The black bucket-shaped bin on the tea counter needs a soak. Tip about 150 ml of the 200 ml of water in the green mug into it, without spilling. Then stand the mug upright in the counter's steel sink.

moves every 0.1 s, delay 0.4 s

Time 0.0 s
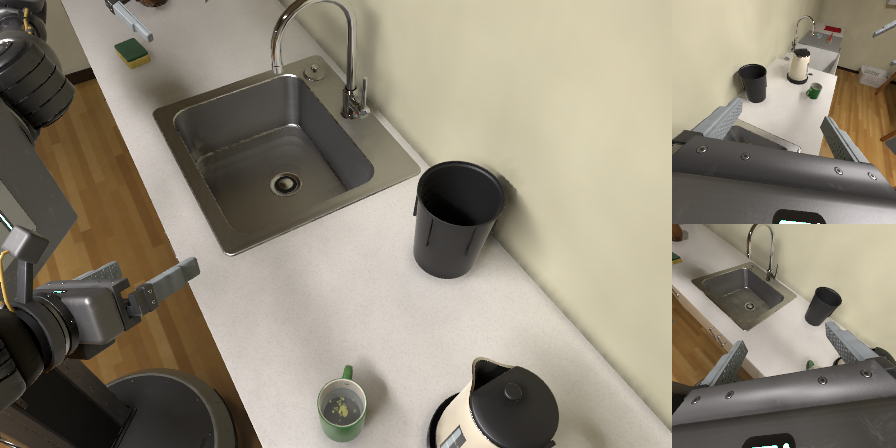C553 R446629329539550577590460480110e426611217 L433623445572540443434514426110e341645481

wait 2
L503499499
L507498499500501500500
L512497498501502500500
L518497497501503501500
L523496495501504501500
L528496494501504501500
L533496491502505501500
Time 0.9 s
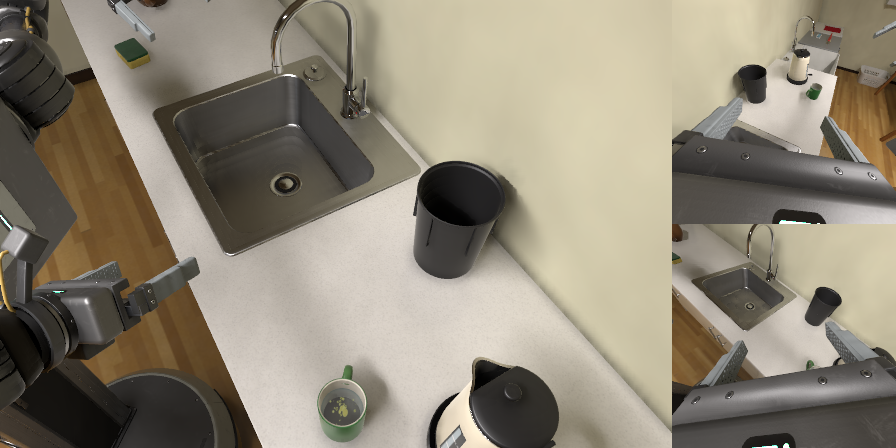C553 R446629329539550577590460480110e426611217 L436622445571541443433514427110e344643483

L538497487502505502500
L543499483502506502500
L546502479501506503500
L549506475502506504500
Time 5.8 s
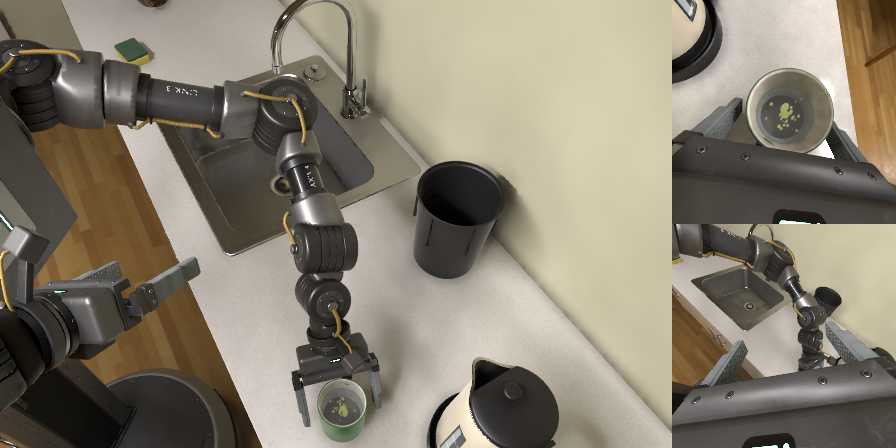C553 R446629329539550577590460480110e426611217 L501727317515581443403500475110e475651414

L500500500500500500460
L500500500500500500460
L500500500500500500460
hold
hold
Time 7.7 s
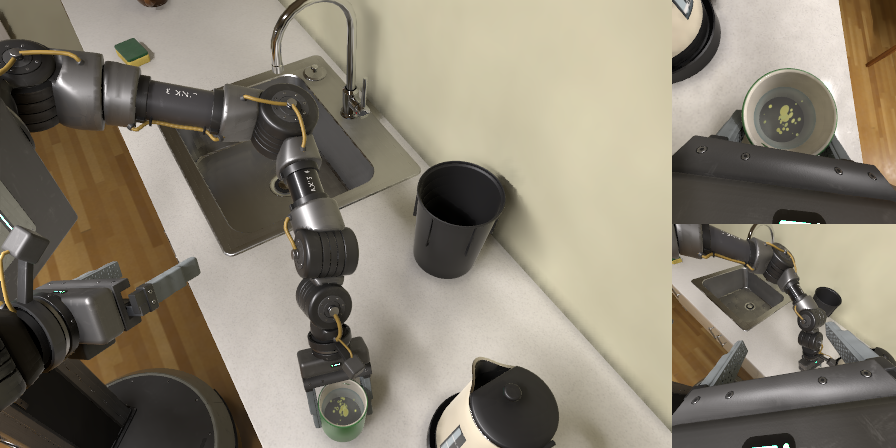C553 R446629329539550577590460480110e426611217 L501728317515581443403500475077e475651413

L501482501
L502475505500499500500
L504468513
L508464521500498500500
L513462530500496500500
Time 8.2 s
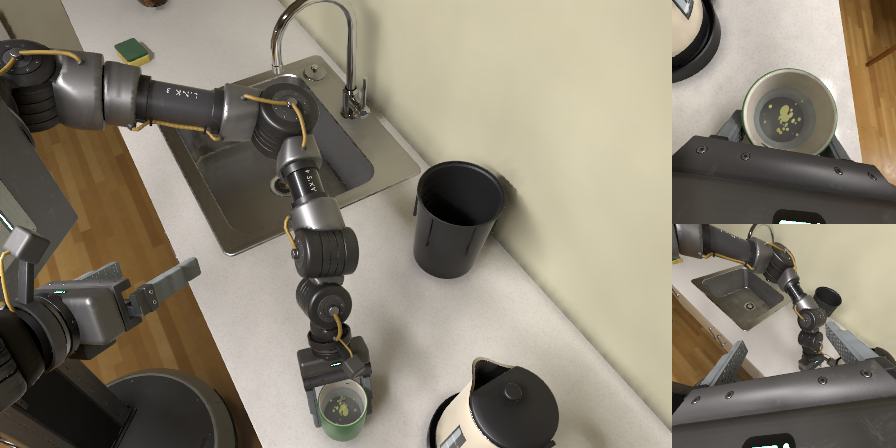C553 R446630329539550577590461480110e426611217 L501727317515581443403500475077e476651414

L515465535500495500500
L515470535500496500500
L514475530500497500500
L511482521500497500500
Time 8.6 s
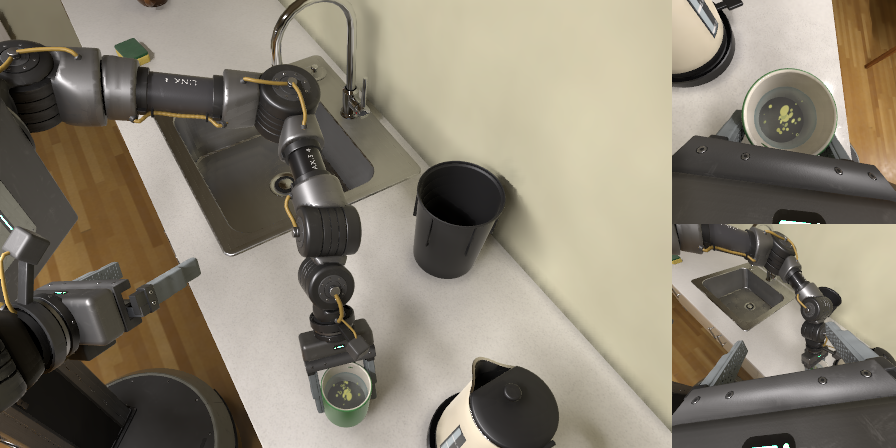C553 R446629329539550577590461480110e426611217 L503716321516581443404500473077e477644419

L506488513
L503493506
hold
hold
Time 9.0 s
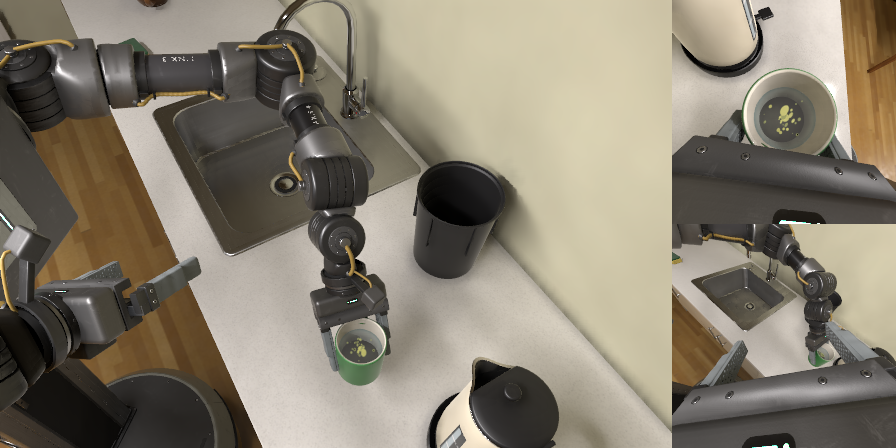C553 R446629329539550577590461480110e426611217 L509704334519581444405500468077e475636430

hold
hold
hold
L498498501
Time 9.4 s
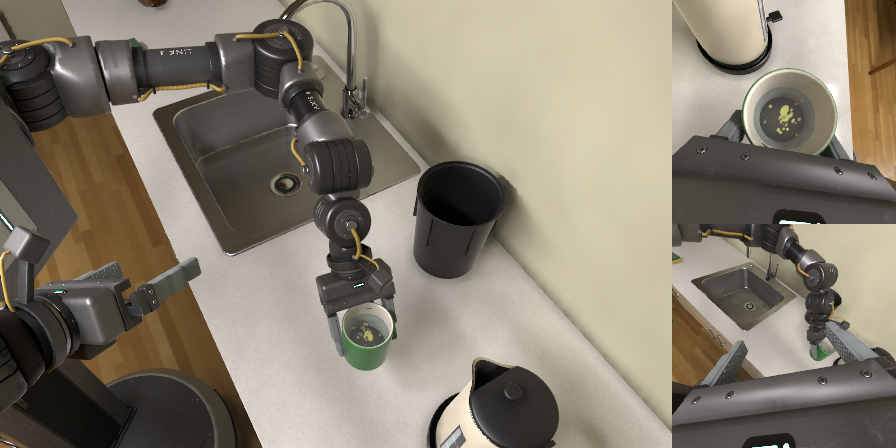C553 R446629329539550577590461480110e426611217 L511701338519581445406499466077e475634433

hold
hold
hold
L501496503500499499500
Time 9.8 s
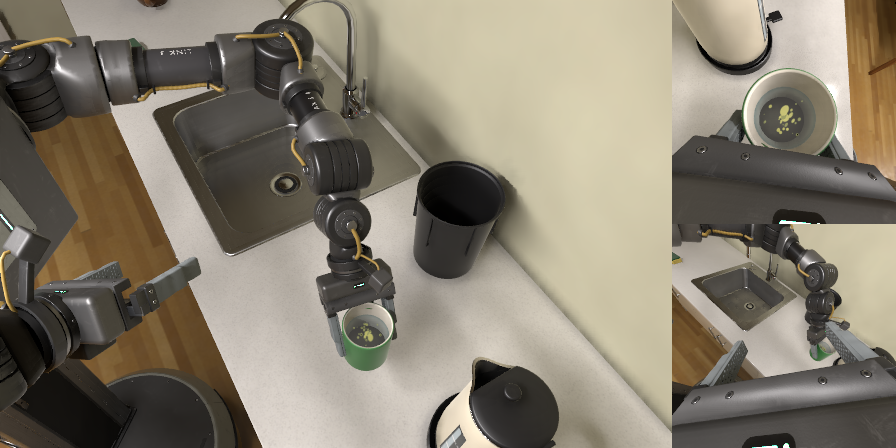C553 R446629329539550577590461480110e426611217 L511701338519581445406499466077e475634433

L503493507
L506487515499498500500
L510482522499497500500
L514475530500496500500
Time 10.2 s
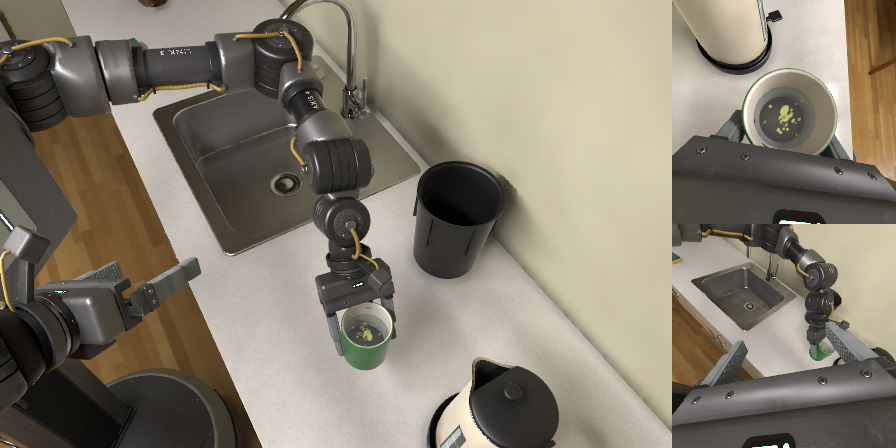C553 R446629329539550577590461480110e426611217 L510701338519581445406499466077e474634433

L517470536500495500500e492478523
L517467540500495500500
L516467541500495500500
L517468542501495499500
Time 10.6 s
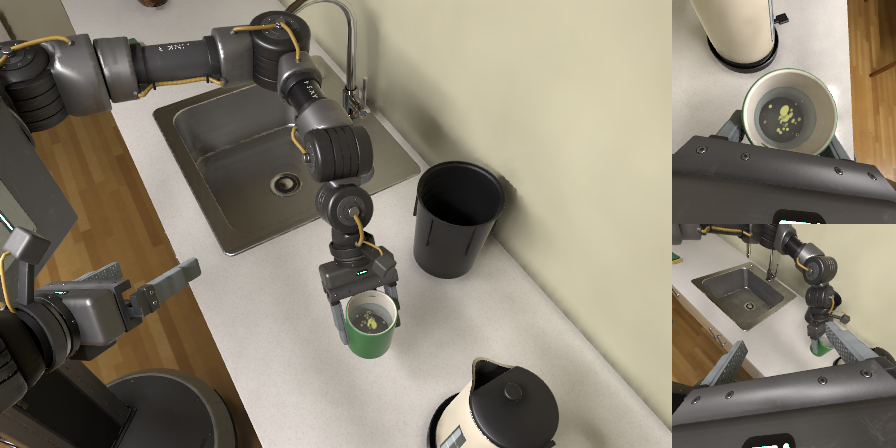C553 R446630329539550577590461480110e426611217 L513697343521581445407499463077e473632437

L519470543501495499500
L519475542502495498500
L519479542504495498500
L519485542506495497500
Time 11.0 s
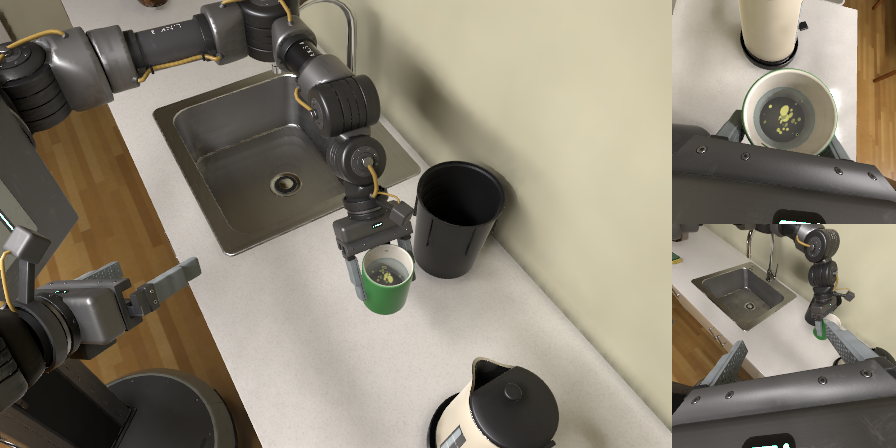C553 R446629329539550577590461480110e426611217 L519686358525581446409499458077e469624447

L520488543507495496500
L520492544507495495500
L521492545508495495500
L521493546509495495500
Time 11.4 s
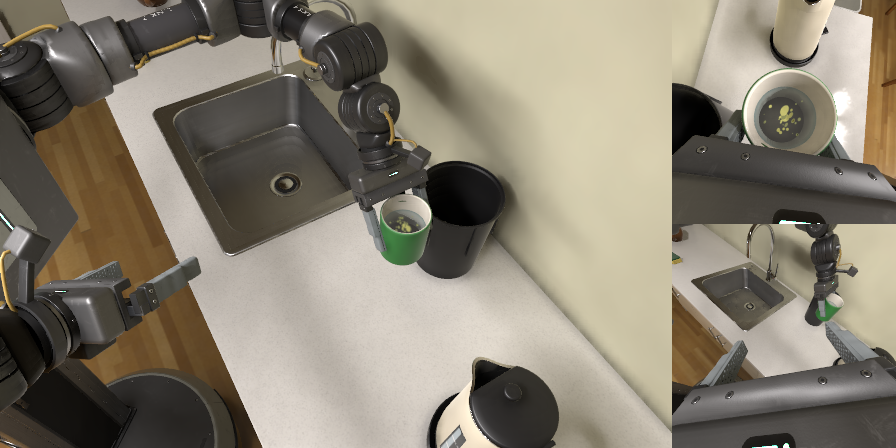C553 R446629329539550577590461480110e426611217 L526676375530582451413503451077e464619454

L521492545509495495500e495489505
L520493543508495495500
L519493541508496495500
L515495536507496496500
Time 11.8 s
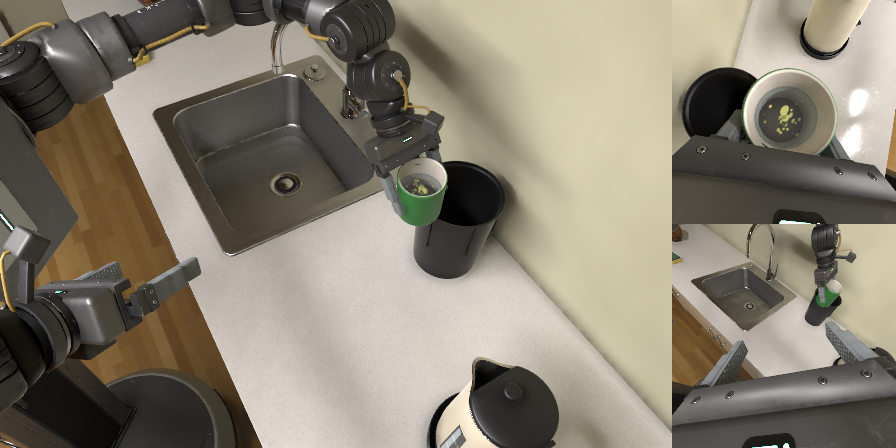C553 R446630329539550577590461480110e426611217 L534673392537584461416512446077e461616458

L512495530506497497500
L508496521504498498500
L505497513503498498500
L502498506
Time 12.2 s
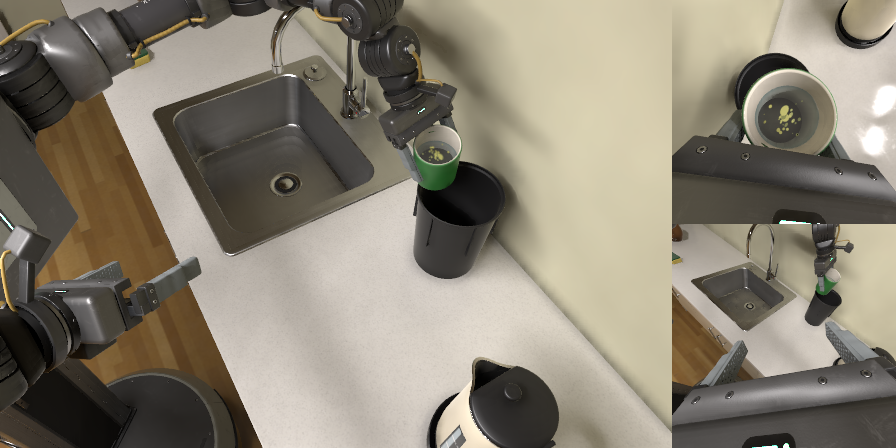C553 R446630329539550577590461480110e426611217 L543671410544586473421523443077e460613460

hold
hold
hold
hold
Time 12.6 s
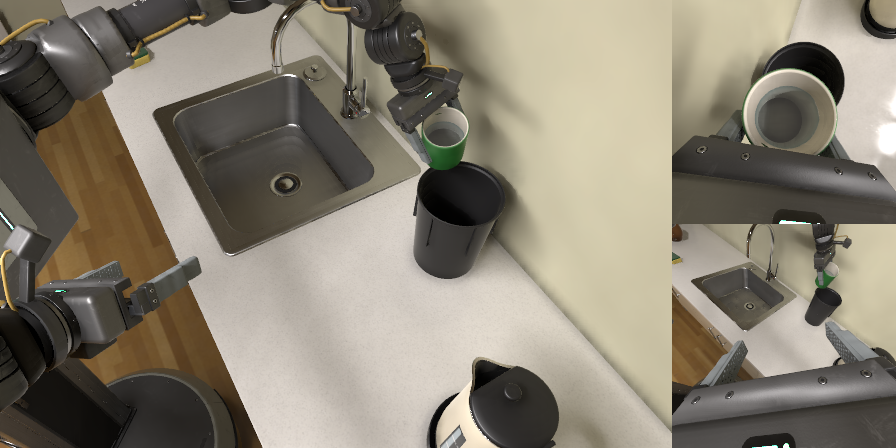C553 R446630329539550577590461480110e426611217 L547670420548586480424529442077e459612460

L501498498501501499500
L503498497503502498500
L507499496506502497500
L510499495508503495500
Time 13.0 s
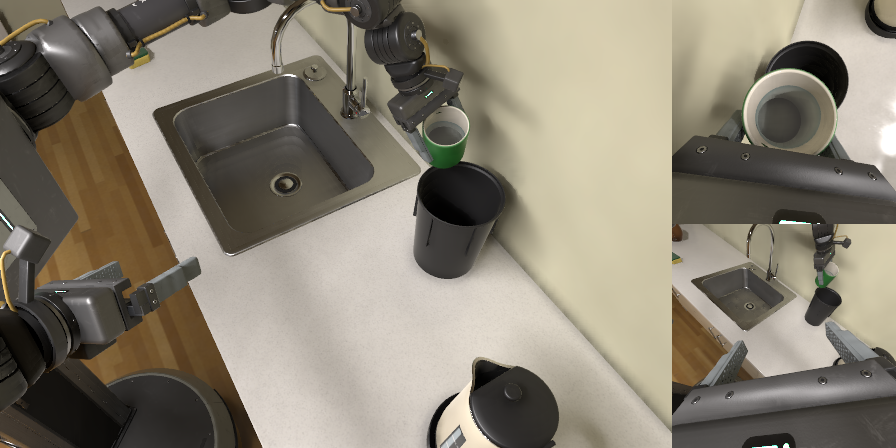C553 R446630329539550577590461480110e426611217 L547670420548585481424530442077e459612460

L515499493511504494500
L518500492514505493500
L519501491515506492500
L518501491515506491500
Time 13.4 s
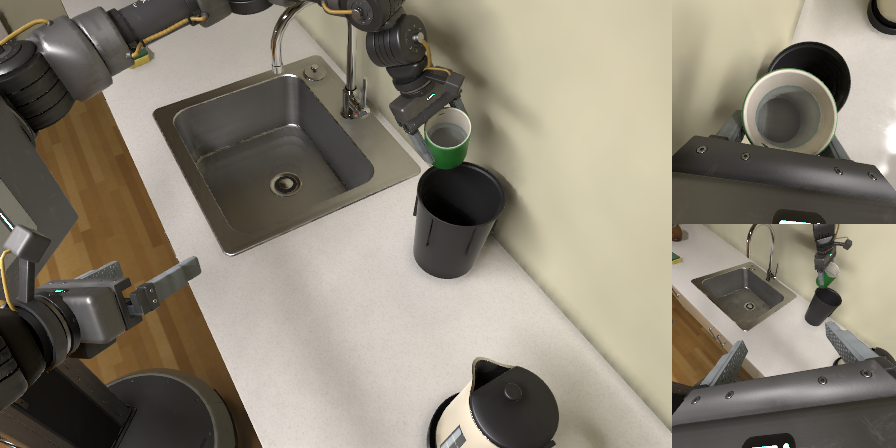C553 R446629329539550577590461480110e426611217 L549670420550585484424534445077e460612459

L515501493515505491500
L511499495514503491500
L506499499514502492500
L504498501513501492500
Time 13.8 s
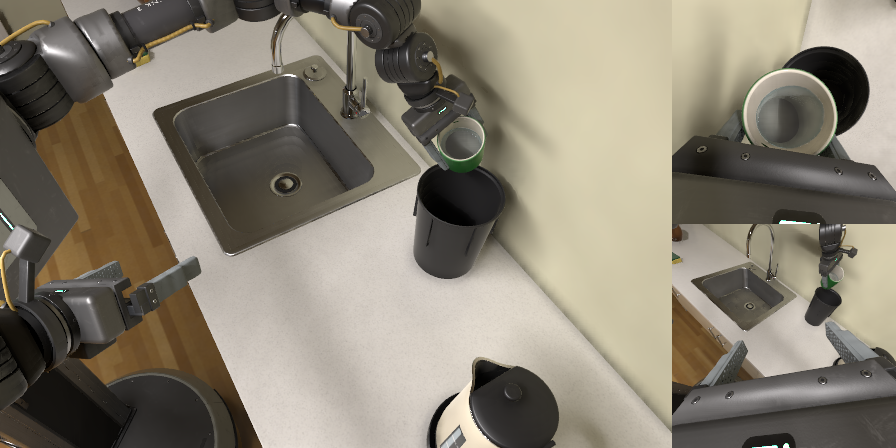C553 R446630329539550577590461480110e426611217 L556671417556583494424549457077e465611452

L502497503513500492500
L502496504512500492500
L502496504513500492500
L502496505513500492500
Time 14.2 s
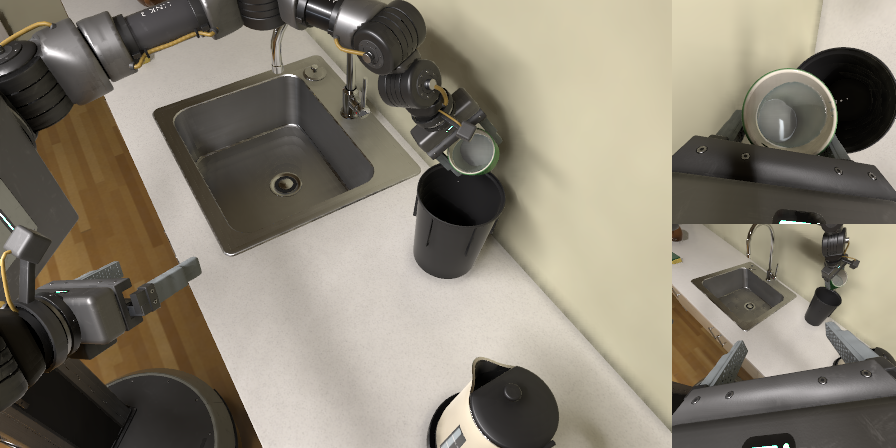C553 R447630329539550577590461480110e426611217 L561672415565576507428564472077e468611448

L501497503513500492500
L500498502512500492500
L498499499512500492500
L497500497512500492500e505501490
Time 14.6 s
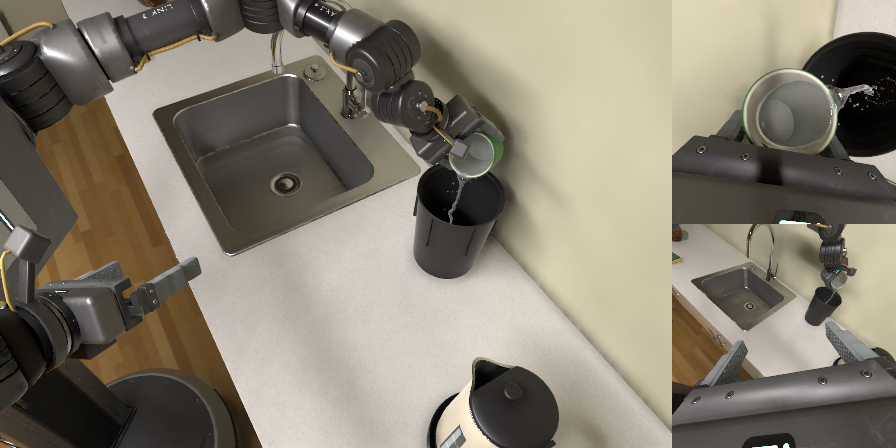C553 R446630329539550577590461480110e426611217 L562671417572566519436575485077e469612446

L497500496511500493500
L497499497509500494500
L498499497506500496500
L498499499504500498500
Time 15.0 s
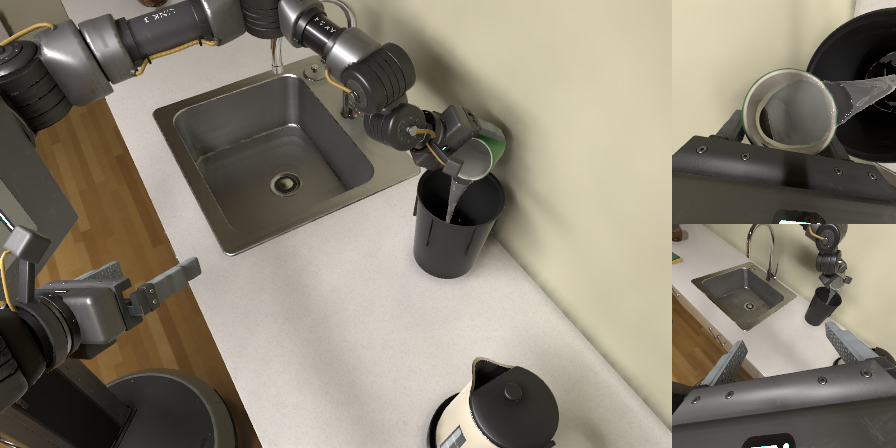C553 R446630329539550577590461480110e426611217 L563671417579554530444583498077e470613444

hold
L499499500
L498499498499500500500
L497499496497500502500
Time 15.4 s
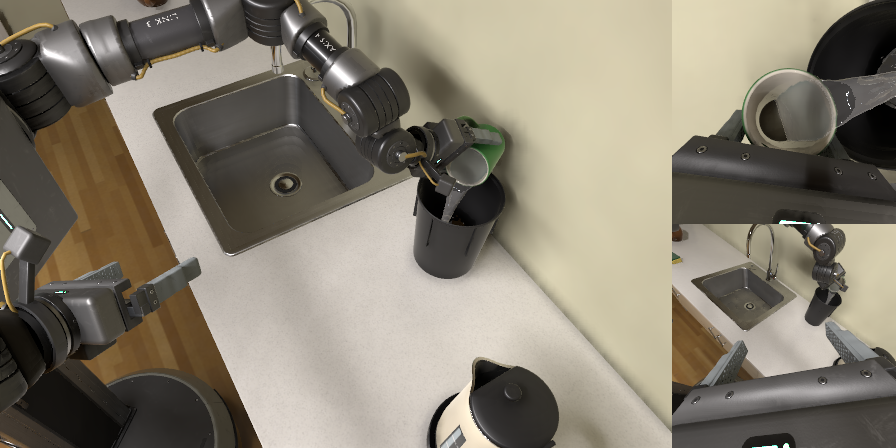C553 R446630329539550577590461480110e426611217 L562671416583543536451587509077e472613440

L496498495494500504500
L496497494491500506500
L495498493487500507500
L496499494485500509500
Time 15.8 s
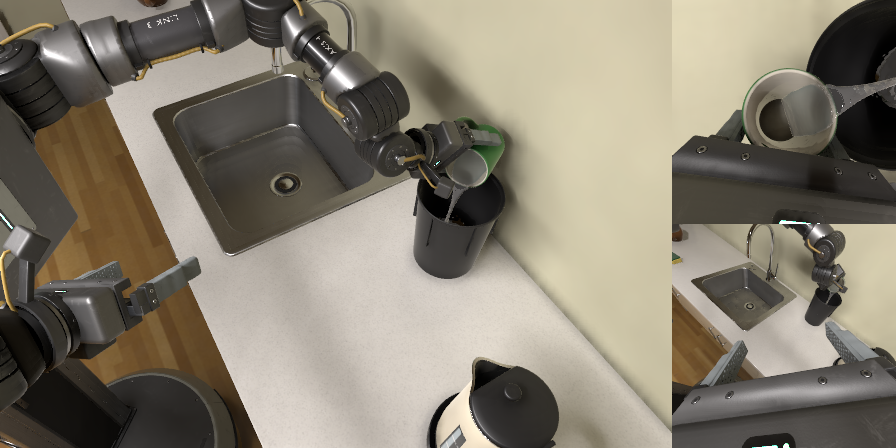C553 R446630329539550577590461480110e426611217 L562671416583542536451587510076e472614440

L497499497483500510500
L499499500483500511500
L499499502483499510500
L499498502483499510500
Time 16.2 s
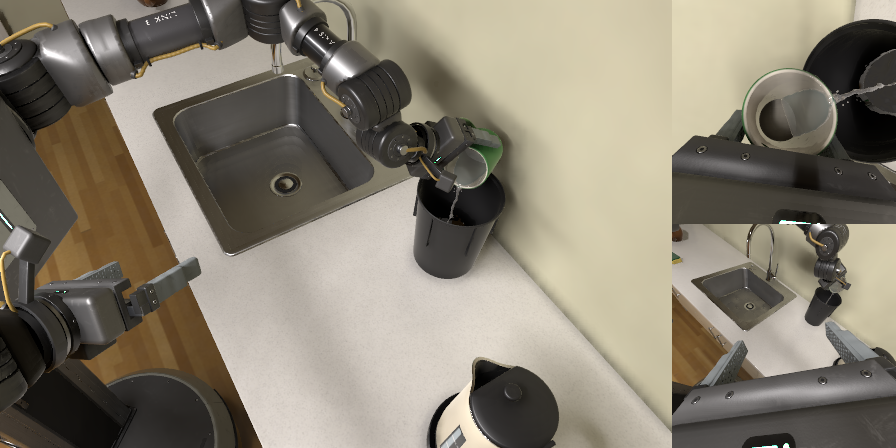C553 R446629329539550577590461480110e426611217 L561671414579552531445583500076e471613441

L497497501483498508500
L494497501484496507500
L489497500484493506500
L485497499484490505500
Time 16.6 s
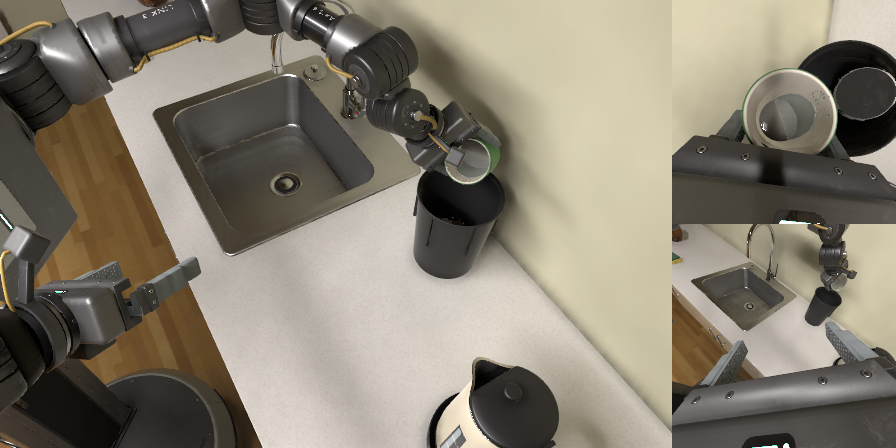C553 R446629329539550577590461480110e426611217 L560672413570569517434572481076e469612445

L482498497484489504500
L481499496485488504500
L481499496485487504500
L481499496485487503500
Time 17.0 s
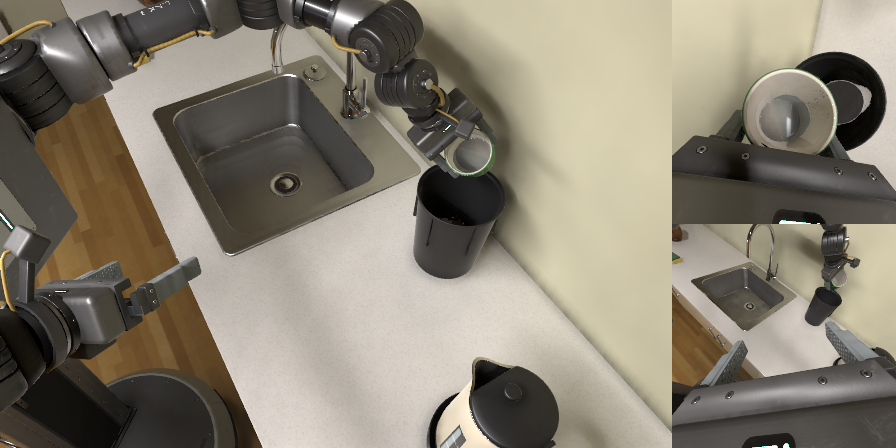C553 R446630329539550577590461480110e426611217 L558671414562578503428559462076e467612449

L481499497485488503500
L481498497485488503500
L481498497485488504500
L481498497485488504500
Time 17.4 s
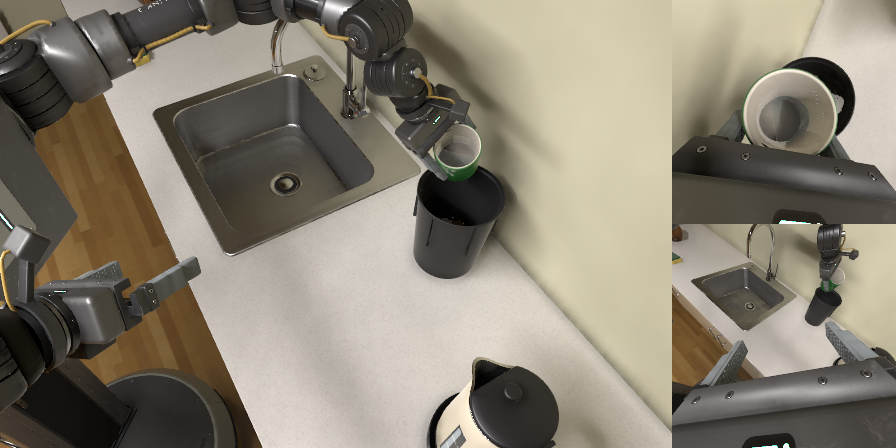C553 R446629329539550577590461480110e426611217 L551671412558581496434544439076e464613454

L482498496485488504500
L483498497485488503500
L485497497487489503500
L486498498489491502500
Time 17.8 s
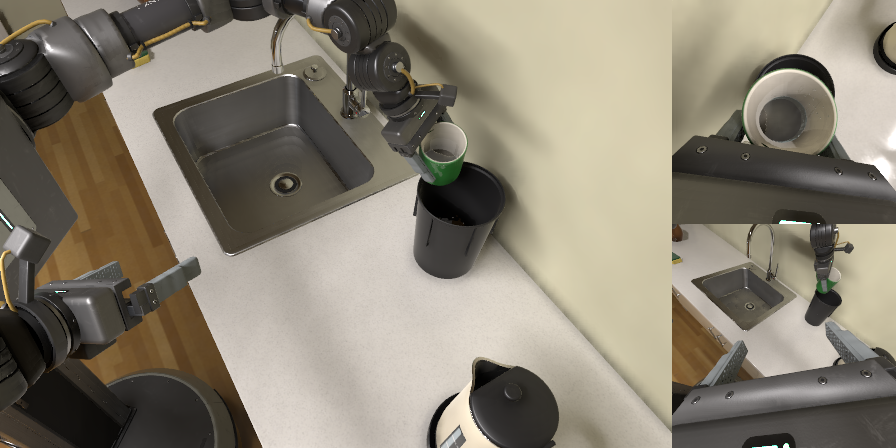C553 R446629329539550577590461480110e426611217 L544671411556582489445527421076e460615460

L490497498493494502500
L493498498495496501500
hold
hold
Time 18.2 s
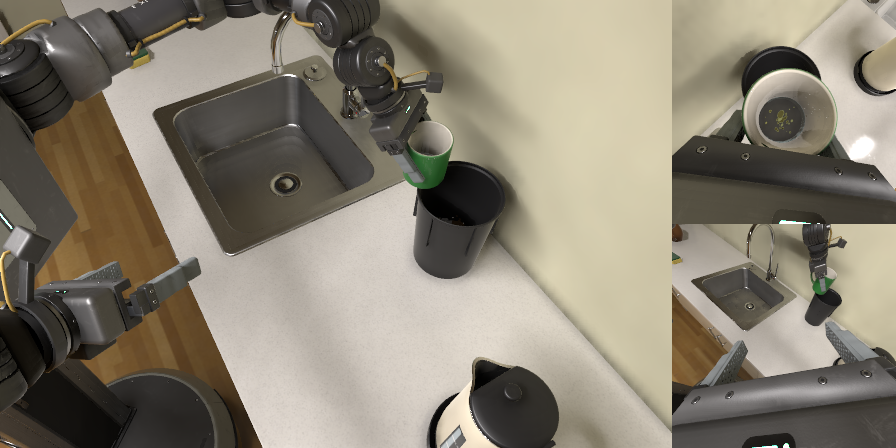C553 R446630329539550577590461480110e426611217 L537671410555582481458508410076e456617465

hold
hold
L496498503500499500500
L492499507500496500500
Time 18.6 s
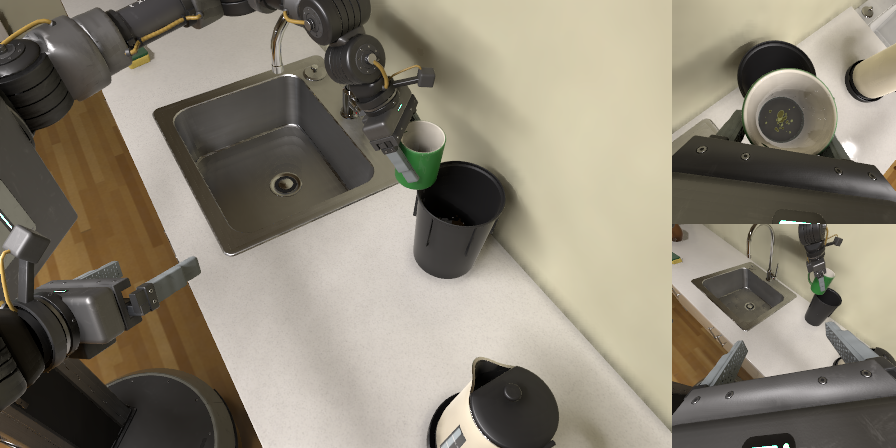C553 R446629329539550577590461480110e426611217 L534670409555581478464500407076e454618467

L485500515500492500500
L478501521500489499500
L471503528500486499500
L466507533500483500500e476499520
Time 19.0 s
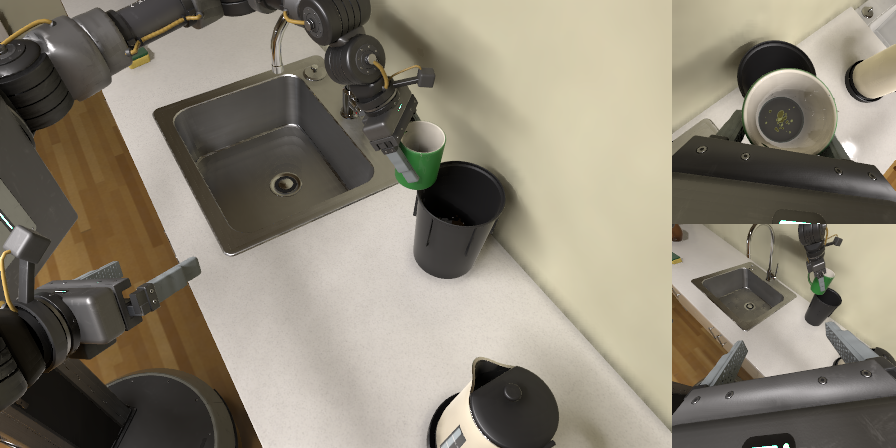C553 R446630329539550577590461480110e426611217 L534671409555581479464500407076e454618467

L464513536500482500500
L464520538500482500500
L466526538500482500500
L467531539500482500500
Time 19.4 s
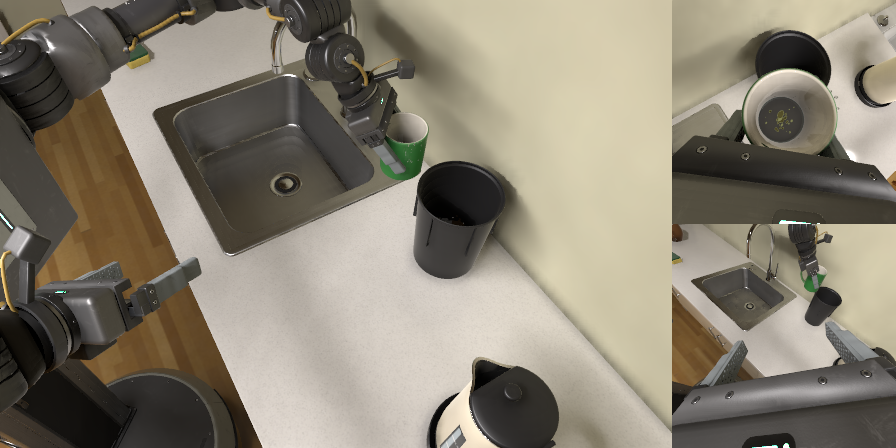C553 R446630329539550577590461480110e426611217 L527671417558580487477500403076e448618473

L467533538500483500500
L467534536500483500500
L467535536500483501500
L468536536501483501500
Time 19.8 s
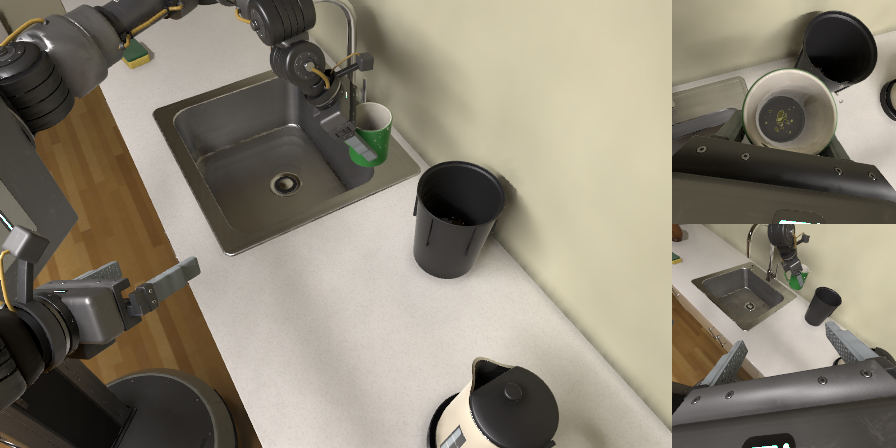C553 R446629329539550577590460480110e426611217 L513679432560580501502500400076e437620480

L469536536501483500500
L468537536500483500500
L469538536500484500500
L469540533500485500500
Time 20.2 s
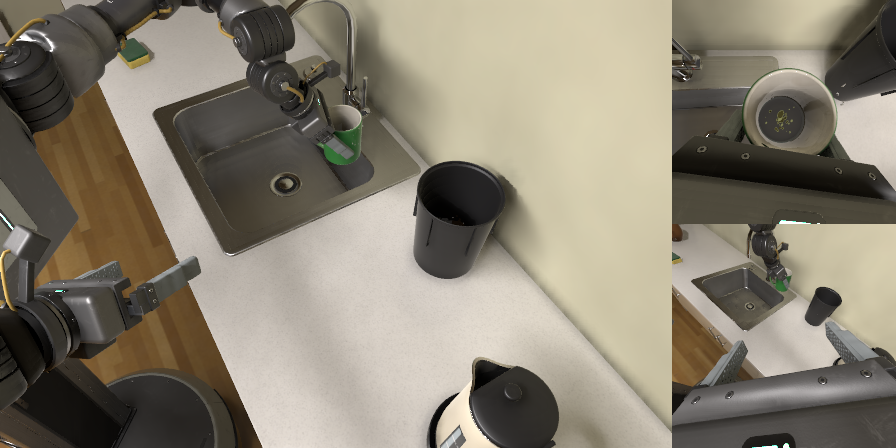C553 R446629329539550577590461480110e426611217 L500693446558580515526499403076e427624486

L472543528500488500500
L477546523500491500500
L483548517500495500500
L487549510
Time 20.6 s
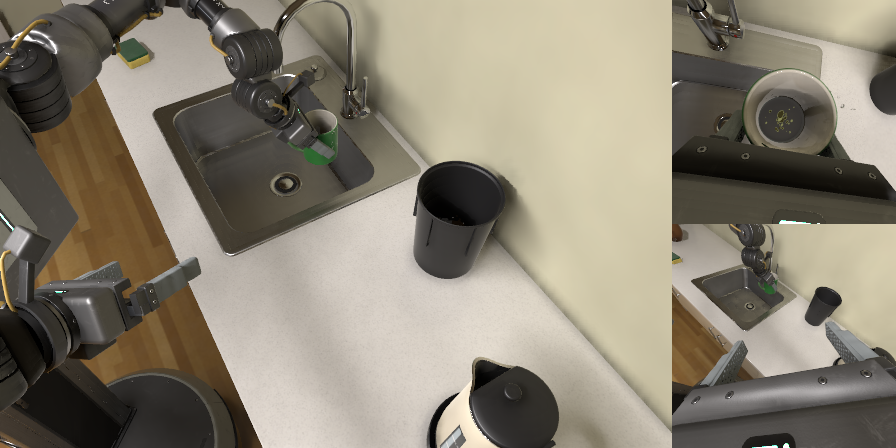C553 R446629329539550577590461480110e426611217 L488708460553580528547500412076e420626489

L491551506e518516491
L494552503
L498551500
L498550498
